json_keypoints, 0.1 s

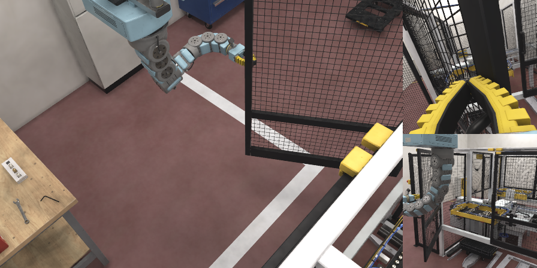R 245 458 1305, 100 -2 -1, -2 -100 1, 0. Base. Camera 1190 -625 2640, -49 37 -79, 69 72 -9
{"arm": {"points": [125.3, 460.8, 1305.8, 245.5, 468.4, 1305.1, 245.1, 448.4, 1305.2]}, "base": [0.0, 0.0, 0.000]}

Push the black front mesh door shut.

{"arm": {"points": [139.5, 440.9, 1307.1, 259.8, 446.6, 1306.9, 259.0, 426.2, 1307.0]}}
